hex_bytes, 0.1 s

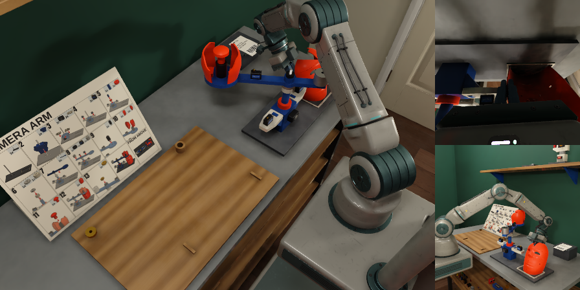R 276 858 979, 51 76 -40, 58 4 81, 4. Base. Camera 946, 0 78 63, 100 0 0

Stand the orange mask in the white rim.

7FD8007FD8027F67FFD4B800800800
